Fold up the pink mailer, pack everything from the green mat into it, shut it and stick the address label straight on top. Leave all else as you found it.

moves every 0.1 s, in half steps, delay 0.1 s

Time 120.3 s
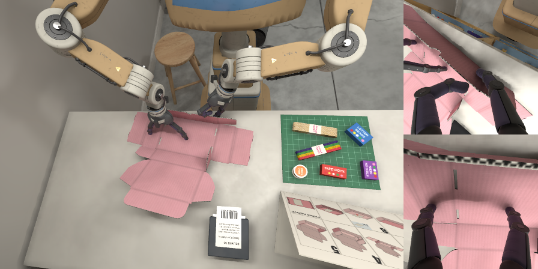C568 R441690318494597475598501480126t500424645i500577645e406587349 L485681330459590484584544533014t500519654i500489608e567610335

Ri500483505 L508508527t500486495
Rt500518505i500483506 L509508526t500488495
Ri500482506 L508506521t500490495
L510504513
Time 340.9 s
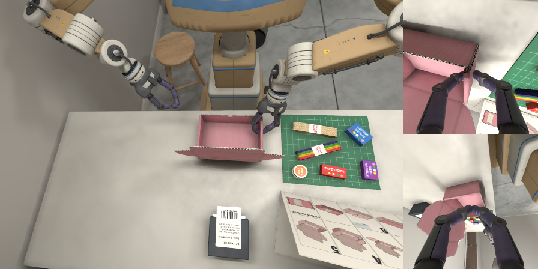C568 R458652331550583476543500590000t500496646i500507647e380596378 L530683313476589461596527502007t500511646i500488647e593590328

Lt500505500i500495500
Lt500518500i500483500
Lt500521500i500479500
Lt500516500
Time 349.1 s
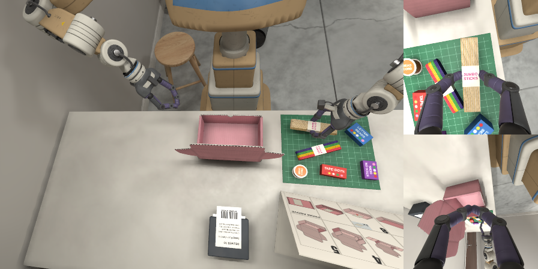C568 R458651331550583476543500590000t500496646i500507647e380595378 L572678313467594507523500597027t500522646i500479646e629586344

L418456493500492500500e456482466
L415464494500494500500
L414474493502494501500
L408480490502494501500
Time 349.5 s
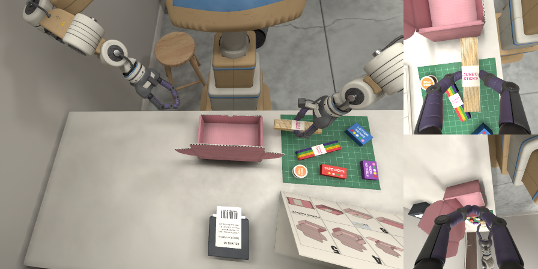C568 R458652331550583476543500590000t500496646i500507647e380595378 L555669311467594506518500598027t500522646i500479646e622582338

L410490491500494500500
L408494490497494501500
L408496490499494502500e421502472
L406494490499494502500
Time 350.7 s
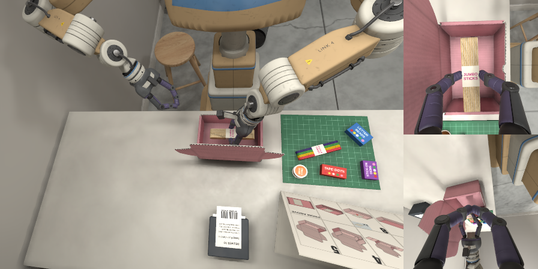C568 R458652331550583476543500590000t500496646i500507647e380595378 L503668307466594503508500600027t500522645i500479646e575585327

hold
hold
hold
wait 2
L504498500
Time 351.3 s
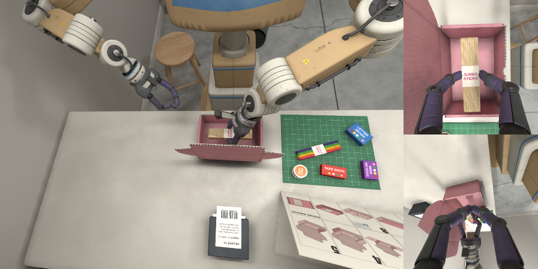C568 R458652331550583476543500590000t500496646i500507647e380595378 L502668307466594503508500600027t500522645i500479646e574585327

hold
hold
hold
L503508503e494500499
L503522503
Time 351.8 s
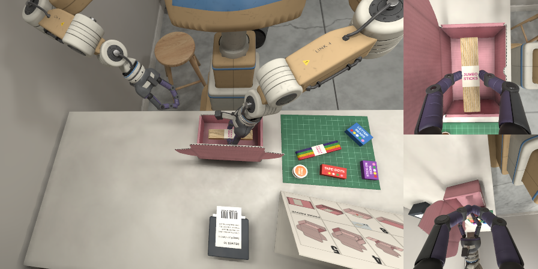C568 R458652331550583476543500590000t500496646i500507647e380595378 L502668306466594503508500600027t500522645i500479646e574586327

L505542504
L505554504
L505560504
L503556503
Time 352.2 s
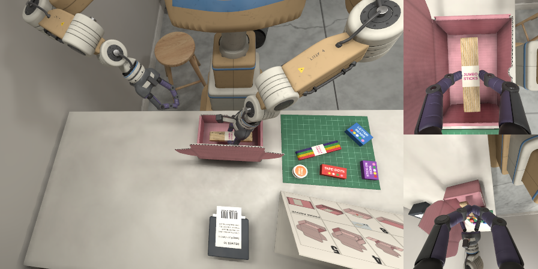C568 R458651331550583476543500590000t500496646i500507647e380595378 L503676307466594503508500600027t500522645i500479646e573590328

L503544503
L500532504
L500516504
hold
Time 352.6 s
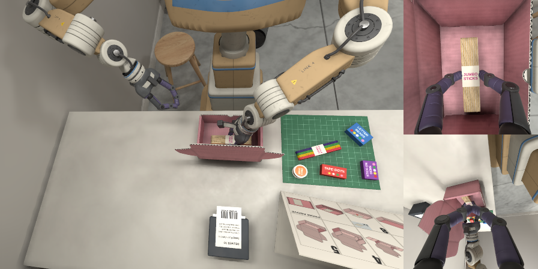C568 R458652331550583476543500590000t500496646i500507647e380595378 L503686307466594503508500600027t500522645i500479646e570596329

hold
hold
L504498502
L504504502
L502508501
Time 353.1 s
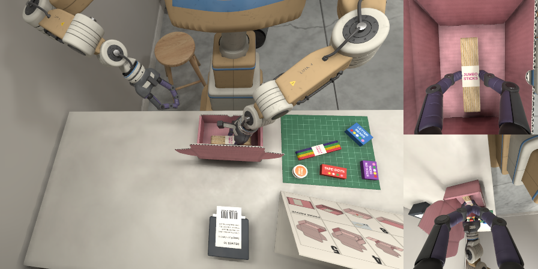C568 R458652331550583476543500590000t500496646i500507647e380595378 L502688307466594503508500600027t500522645i500479646e570597330

L501508503
L502506501
hold
L503496503
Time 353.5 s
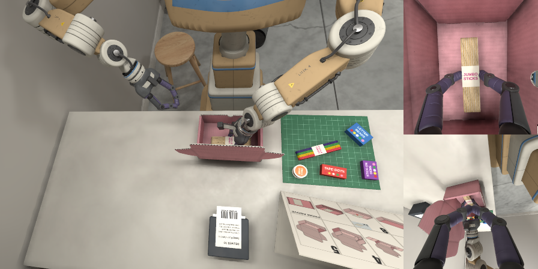C568 R458651331550583476543500590000t500496646i500507647e380595378 L502689307466594503508500600026t500522645i500479646e569598330

hold
hold
hold
hold
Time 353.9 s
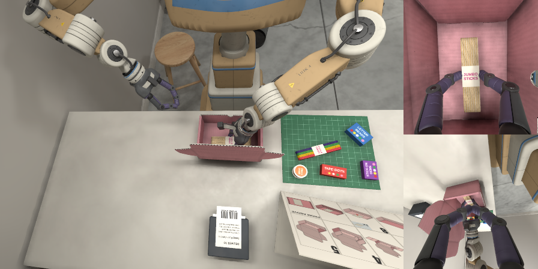C568 R458652331550583476543500590000t500496646i500507647e380595378 L502689307466594503508500600026t500522646i500479646e570598330

hold
Lt500491497i500512496
Lt500499500i500501500
Lt500502500i500498500
Lt500504500i500497500
Lt500509500i500491500
Lt500510500i500490500
Lt500507500i500493500
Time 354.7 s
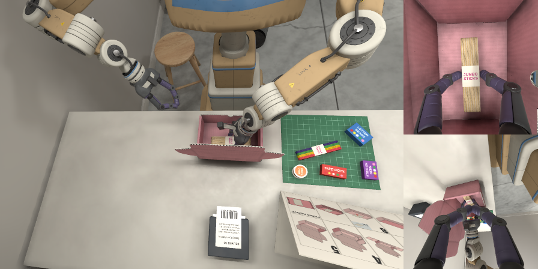C568 R458652331550583476543500590000t500496646i500507647e380595378 L502689307466594503508500600036t500527646i500474646e570598330

hold
hold
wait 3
L501486503
L501466503
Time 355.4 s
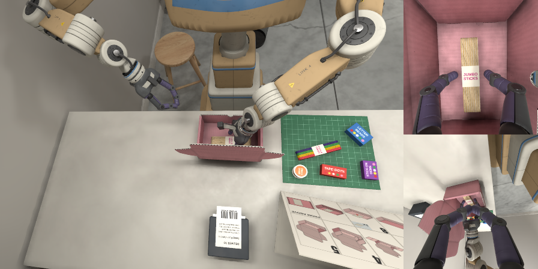C568 R458652331550583476543500590000t500496646i500507647e380595378 L502689307466594503508500600050t500534646i500467647e570598330

L507448503
L515438505
L531438505
L548442501500498500500
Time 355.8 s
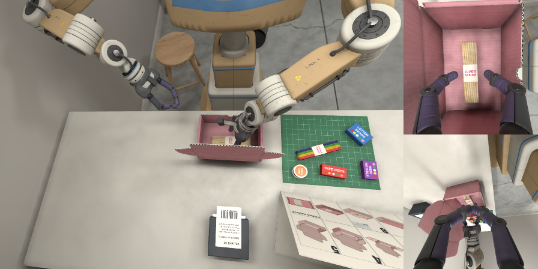C568 R458652331550583476543500590000t500496646i500507647e380595378 L503681307466594502508500600050t500534646i500467647e573593328

L564450499500496500500
L578462497e571472498
L587476496503494499500
L589486495503492499500
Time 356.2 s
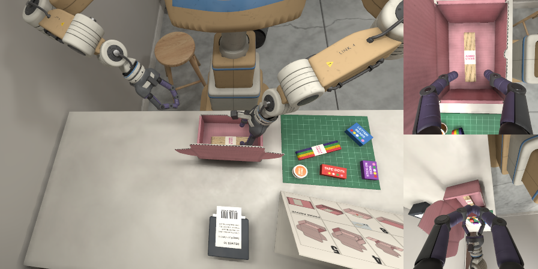C568 R458651331551583476543500590000t500496646i500507647e380595378 L515671307466594501506501600050t500534646i500467647e587587327

L591492496500490500500
L592494494500490500500
L591498492500490500500
L593506488502490501500e564494524
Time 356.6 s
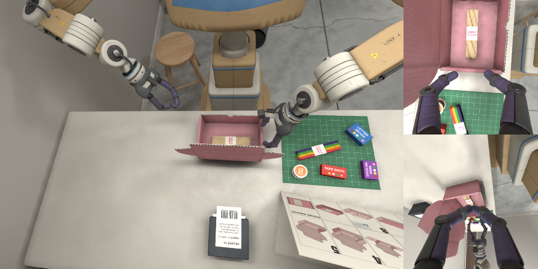C568 R458652331550583476543500590000t500496646i500507647e380595378 L533669305466594499499501600050t500534646i500467647e604586330

L590514483502490501500
L588514477500488500500
L589516476501488498500
L589518480501488498500
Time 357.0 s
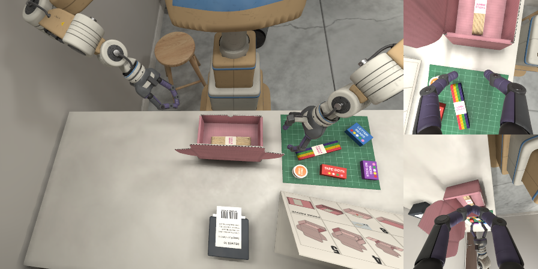C568 R458651331550583476543500590000t500496646i500507647e380595378 L552671301466594497491500600050t500534646i500467647e617586335

L589520482500488500500
L584520482498486499500
L575518483498488499500
L564514482500490500500
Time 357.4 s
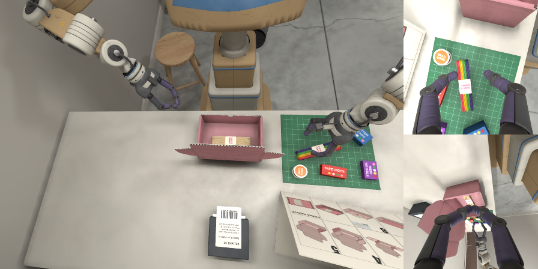C568 R458651331550583476543500590000t500496646i500507647e380595378 L570676297466594494483500598050t500534646i500467647e625587341

L544508489500494500500
L524504495
hold
hold
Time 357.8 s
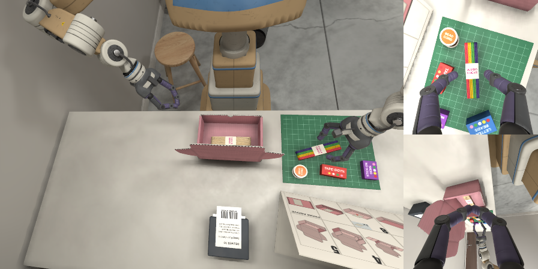C568 R458651331550583476543500590000t500496646i500507647e380595378 L580678294467594493478500598050t500534646i500467647e627588343

hold
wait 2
L497496503
L495496502e494494493
hold
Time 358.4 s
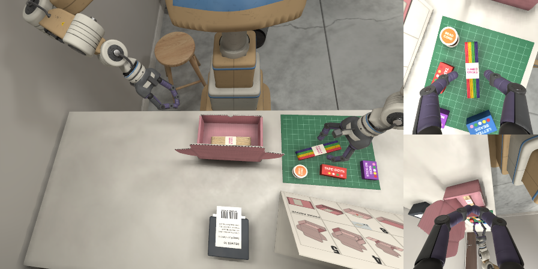C568 R458651331550583476543500590000t500496646i500507647e380595378 L579678294467594492478500598050t500534646i500467647e627588343

hold
hold
L499508506
L499520508
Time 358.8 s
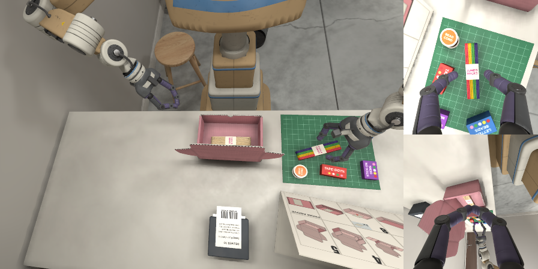C568 R458651331550583476543500590000t500496646i500507647e380596378 L579678293467594492478500598050t500534646i500467647e627587343

L497534507
L496542505
L498540504
L498528504
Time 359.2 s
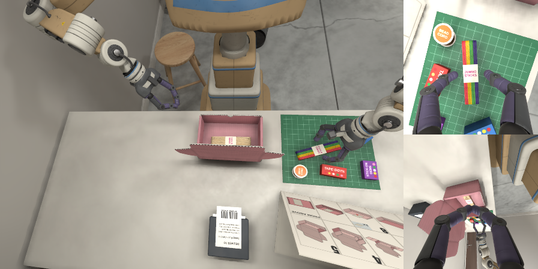C568 R458651331550583476543500590000t500496646i500507647e380596378 L578685294467594493478500598050t500534646i500467647e626591342

L500514504
hold
hold
hold
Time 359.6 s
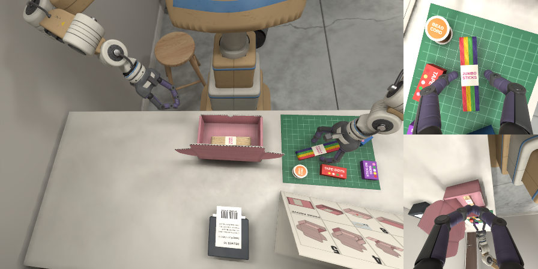C568 R458651331550583476543500590000t500496646i500507647e380596378 L578689295467594493478500598050t500534646i500467647e625594342

Lt500495500i500505500
hold
Lt500495500i500505500
Lt500495500i500505500
Lt500495500i500505500
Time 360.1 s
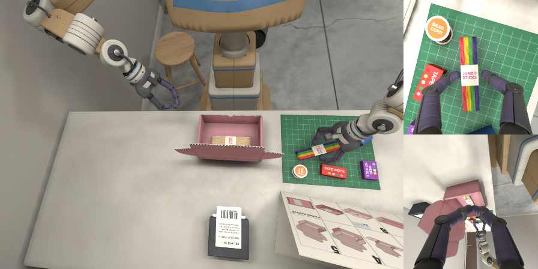C568 R458651331550583476543500590000t500496646i500507647e380596378 L578689295467594492478500598041t500529646i500472647e625594342

Lt500495500i500505500
Lt500495500i500505500
Lt500495500i500505500
Lt500498500i500504499
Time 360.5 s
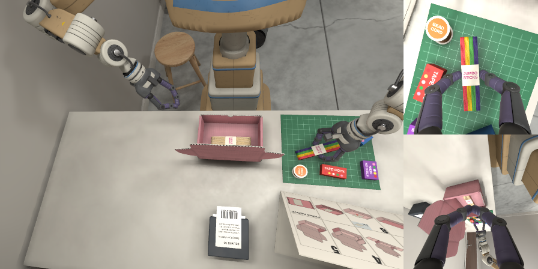C568 R458651331550583476543500590000t500496646i500507647e380596378 L578689295467594492478500598030t500523646i500476647e625594342

Lt500493498i500512496
Lt500487495i500521492
Lt500485494i500523491
Lt500484494i500523491
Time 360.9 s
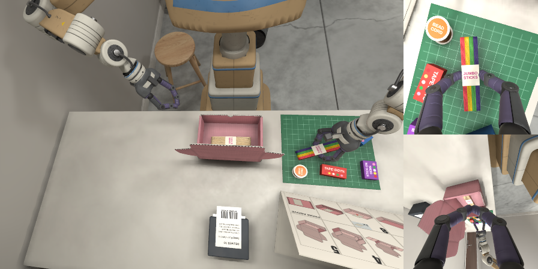C568 R458651331550583476543500590000t500496646i500507647e380596378 L578689295467594492478500598027t500522646i500478646e625594342

hold
hold
L495476502
L487454505
L472440510500504500500
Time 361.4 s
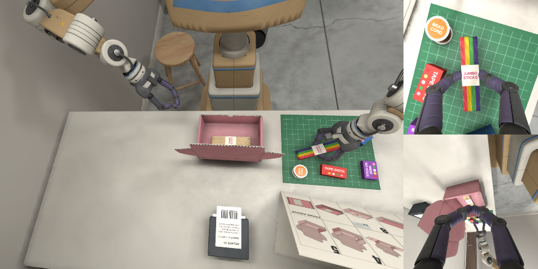C568 R458651331550583476543500590000t500496646i500507647e380596378 L578688295467594492478500598027t500521646i500478646e625593342

L461440516500508500500
L446442520500512500500e484470482
L435446524500516500500
L425452526502518501500
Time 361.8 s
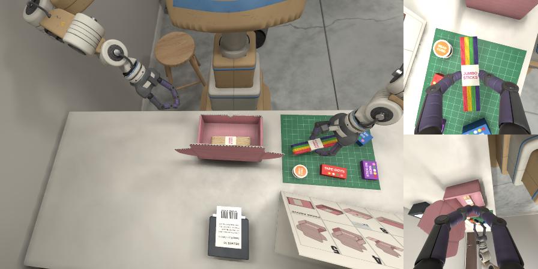C568 R458651331550583476543500590000t500496646i500507647e380596378 L570676297467594493482501598027t500521646i500478646e626587341

L418460528502516501500
L409470524502514501500
L404480519500512500500
L401488518500512500500e426496464
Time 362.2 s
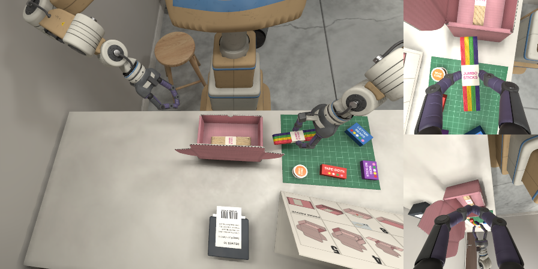C568 R458651331550583476543500590000t500496646i500507647e380596378 L554669302466594498494500600027t500521646i500478646e618584336

L403492517500512500500
L404494515500510500500
L407496514500510500500
L407494514499508502500
